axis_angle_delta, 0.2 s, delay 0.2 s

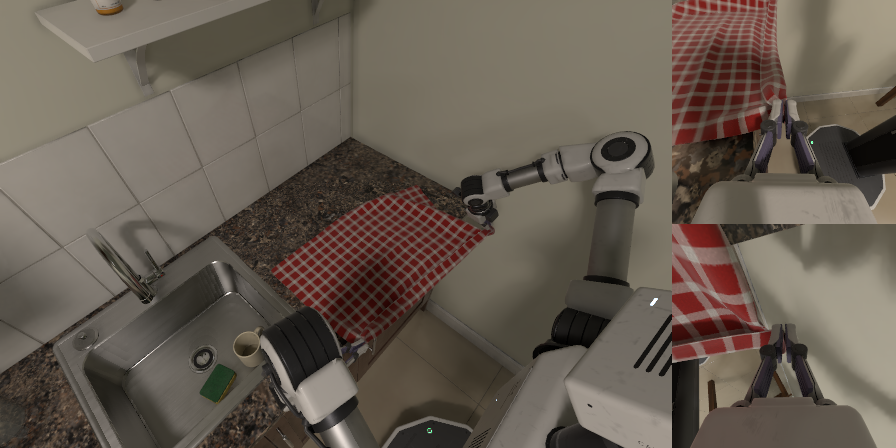R 391 -583 976, -22 -45 -87, -12 -87 48, 3. L 432 -11 959, -16 -91 -38, -99 17 0, 3. Camera 232 248 1835, 46 -45 -76, -72 -69 -3

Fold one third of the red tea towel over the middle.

right position: 0.0 0.0 0.0; rotation: 0.89 0.45 -0.02 0.1; gripper: 0.6
left position: 0.2 -0.1 0.1; rotation: 0.35 0.26 -0.90 0.1; gripper: 0.0
